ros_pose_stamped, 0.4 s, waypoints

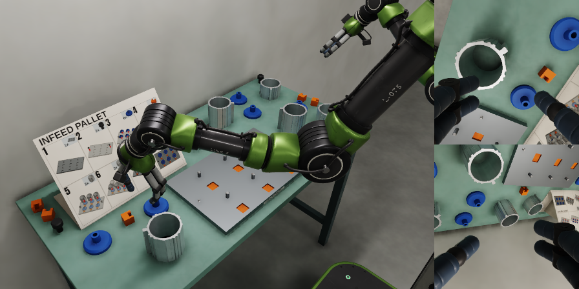R 529 -256 339, 43 51 -74, -40 85 35, 55, tips 0 -37 145, 12 36 147, -12 36 147. L 532 566 218, 1 0 -100, 94 34 1, 56, tips 0 37 146, 12 -35 147, -12 -35 147. Base. Camera -42 872 864, 55 -55 -62, -71 -71 0
right_pose: {position: {x: 0.5290, y: -0.2559, z: 0.3391}, orientation: {x: -0.147, y: 0.922, z: 0.235, w: 0.271}}
right_gripper: {position: 0.0555}
right_thumb: {thumb_x: 0.0000, thumb_y: -0.0368, thumb_z: 0.1453}
right_index: {index_x: 0.0115, index_y: 0.0357, index_z: 0.1466}
right_middle: {middle_x: -0.0115, middle_y: 0.0357, middle_z: 0.1466}
left_pose: {position: {x: 0.5323, y: 0.5664, z: 0.2178}, orientation: {x: 0.574, y: 0.819, z: 0.003, w: 0.002}}
left_gripper: {position: 0.0556}
left_thumb: {thumb_x: 0.0000, thumb_y: 0.0373, thumb_z: 0.1457}
left_index: {index_x: 0.0115, index_y: -0.0355, index_z: 0.1466}
left_middle: {middle_x: -0.0115, middle_y: -0.0355, middle_z: 0.1466}
base: {forward: 0.0000, left: 0.0000, turn_left: 0.000}

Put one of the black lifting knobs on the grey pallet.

right_pose: {position: {x: 0.5317, y: -0.2549, z: 0.3381}, orientation: {x: -0.147, y: 0.922, z: 0.235, w: 0.270}}
right_thumb: {thumb_x: 0.0000, thumb_y: -0.0365, thumb_z: 0.1456}
right_index: {index_x: 0.0115, index_y: 0.0361, index_z: 0.1466}
right_middle: {middle_x: -0.0115, middle_y: 0.0361, middle_z: 0.1466}
left_pose: {position: {x: 0.5348, y: 0.5673, z: 0.2162}, orientation: {x: 0.574, y: 0.819, z: 0.002, w: 0.001}}
left_gripper: {position: 0.0560}
left_thumb: {thumb_x: 0.0000, thumb_y: 0.0375, thumb_z: 0.1460}
left_index: {index_x: 0.0115, index_y: -0.0358, index_z: 0.1467}
left_middle: {middle_x: -0.0115, middle_y: -0.0358, middle_z: 0.1467}
base: {forward: 0.0585, left: 0.0351, turn_left: 0.010}
